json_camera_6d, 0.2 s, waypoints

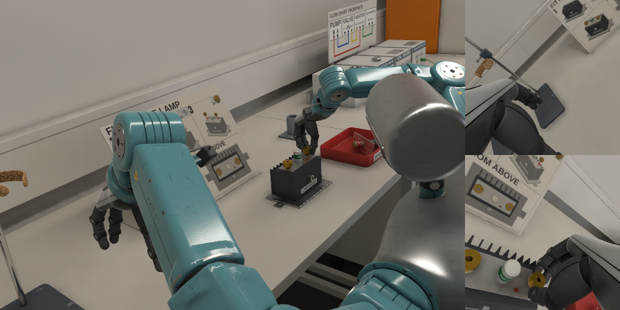R 208 -17 1269, 11 92 38, -43 -30 85, 15, tips 14 31 123, 24 63 125, 6 60 124. L -144 138 670, 10 92 39, 75 18 -63, 96, tips 15 12 123, 21 -106 124, 4 -106 125. Base. Camera 603, -10 -92 -39
{"right": {"position": [0.208, -0.017, 1.269], "rotation": [-0.895, 0.254, -0.368, -0.434, -0.301, 0.849], "gripper": 0.015, "thumb": [0.014, 0.031, 0.123], "index": [0.024, 0.063, 0.125], "middle": [0.006, 0.060, 0.124]}, "left": {"position": [-0.144, 0.138, 0.670], "rotation": [0.651, -0.354, 0.671, 0.752, 0.183, -0.633], "gripper": 0.096, "thumb": [0.015, 0.012, 0.123], "index": [0.021, -0.106, 0.124], "middle": [0.004, -0.106, 0.125]}, "base": [0.000, 0.000, 0.000]}

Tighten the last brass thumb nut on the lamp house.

{"right": {"position": [0.206, -0.018, 1.271], "rotation": [-0.994, 0.081, 0.073, 0.036, -0.388, 0.921], "gripper": 0.001, "thumb": [0.018, 0.048, 0.118], "index": [0.022, 0.054, 0.122], "middle": [0.006, 0.055, 0.122]}, "left": {"position": [-0.144, 0.139, 0.671], "rotation": [0.651, -0.354, 0.671, 0.752, 0.182, -0.634], "gripper": 0.096, "thumb": [0.015, 0.012, 0.123], "index": [0.021, -0.106, 0.124], "middle": [0.004, -0.106, 0.125]}, "base": [0.000, -0.001, 0.000]}
